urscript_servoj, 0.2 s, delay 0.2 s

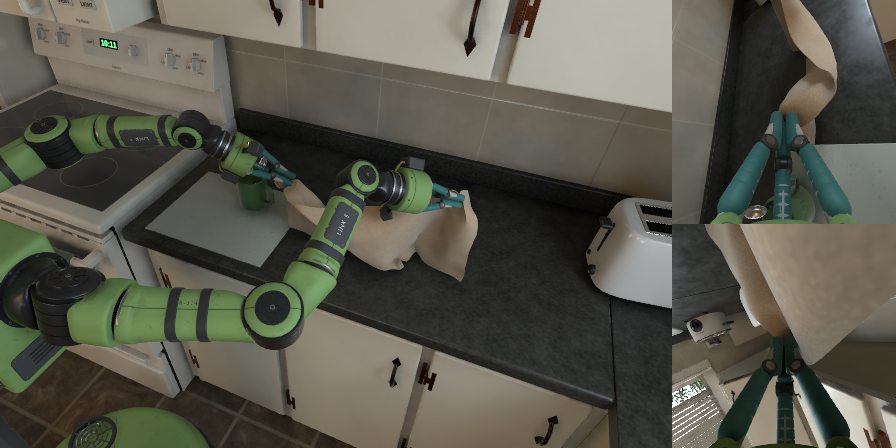R joints 74 72 -54 75 26 -65 47, 579 -691 223, 58 -73 -36, 75 65 -14, 4. L joints 101 -17 -90 53 -87 38 -6, 550 -324 187, 36 -75 -55, -93 -29 -22, 6. Torso joints 646. Camera -168 -734 774, 70 28 -66, 39 -92 2
servoj([1.2953, 1.2650, -0.9369, 1.3154, 0.4495, -1.1269, 0.8123]) # right
rq_move(245) # right
servoj([1.7655, -0.2925, -1.5683, 0.9196, -1.5192, 0.6570, -0.1129]) # left
rq_move(239) # left
set_torso([0.646])

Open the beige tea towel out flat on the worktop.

servoj([1.3304, 0.9895, -0.8906, 0.8091, 0.0319, -0.8436, 1.4563]) # right
rq_move(255) # right
servoj([1.5967, -0.3040, -1.3728, 0.7185, -1.4306, 0.4056, -0.4330]) # left
rq_move(237) # left
set_torso([0.648])
